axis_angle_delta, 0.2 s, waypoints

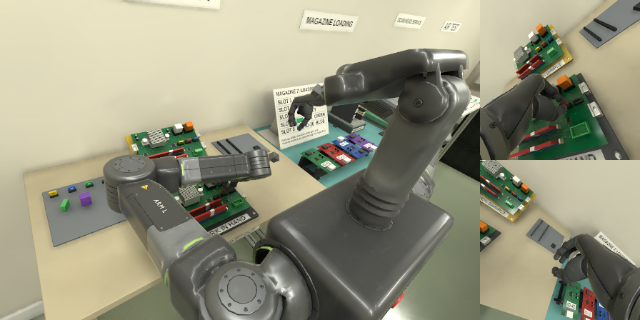R 412 -330 251, 0 0 -100, 100 0 0, 15, tips 15 32 125, 24 61 126, 6 62 125, -10 41 66, -22 39 59. L 415 -57 61, 6 0 -100, -99 -8 -6, 0, tips 16 -38 124, 18 -52 126, 6 -45 64, -10 -43 56, -22 -41 52. Camera -52 347 638, 58 -56 -59, -59 -79 16

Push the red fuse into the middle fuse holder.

right position: 0.1 -0.1 0.0; thumb: 0.0 -0.1 0.0; index: 0.1 0.0 0.0; middle: 0.0 0.0 0.0; ring: 0.0 0.0 0.0; little: 0.1 0.0 0.0
left position: -0.2 0.0 -1.0; rotation: 0.21 0.97 -0.12 0.8; thumb: 0.4 -2.5 -1.1; index: 0.4 2.6 -1.3; middle: 0.0 0.0 -0.1; ring: 0.0 0.0 0.0; little: 0.1 0.0 0.0
